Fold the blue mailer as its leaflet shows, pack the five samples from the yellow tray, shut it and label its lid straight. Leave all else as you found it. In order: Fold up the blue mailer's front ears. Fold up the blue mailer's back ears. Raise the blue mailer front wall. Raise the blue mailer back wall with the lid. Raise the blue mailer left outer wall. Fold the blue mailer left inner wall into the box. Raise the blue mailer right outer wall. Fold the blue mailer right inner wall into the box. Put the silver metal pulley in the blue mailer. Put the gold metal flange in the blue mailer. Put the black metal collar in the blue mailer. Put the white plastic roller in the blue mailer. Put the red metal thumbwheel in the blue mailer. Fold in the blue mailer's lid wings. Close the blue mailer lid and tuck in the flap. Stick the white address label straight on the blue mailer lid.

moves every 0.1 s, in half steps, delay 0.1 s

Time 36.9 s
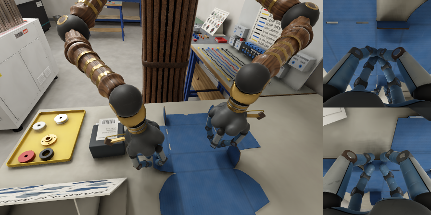C540 R501628328526597504559481578024t500478679i523500679m500522679r478500679e421542409 L562619341494600501578505438002t500511679i513501679m500490679r487500679e632522417

L504554481i498500499m500500499r502500499
Rm500501500 L502548495t500498497i496500496m500505496r504500496
R501506504t500497502 L502538499r504501496
Rt500496502 L503524501
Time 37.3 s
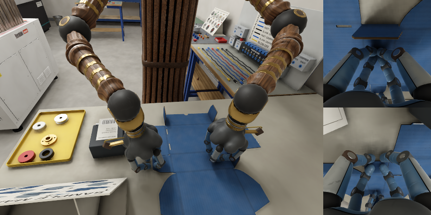C540 R500631327525597503559482579022t500480678i521501678m500522679r478500679e422543409 L562631335494600501578505438003t500512679i512500679m500489680r487500680e624528416

L501522502497500499500t500491494i485501491m500516490r516501490
Rt500496502i501499501 Lt500482489i473500483m500527481r527500482
Rt500495502 Lt500478487i468500478m500533477r533500477
Ri502499501 Lt500479487
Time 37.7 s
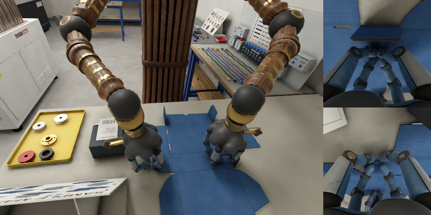C540 R500631327525597503559482579023t500480678i521500678m500522679r478500679e423543409 L562631334495600499578503438000t500510676i510500677m500491677r489500677e623528416

R503506503t500494502 L501522504i469500478
R508506503 L501526504m500532477
R514506503t500494503 L501528504i468500478
R523506504502502499500 Lr532500477
R526494505501502497500i502501502 Lt500479487
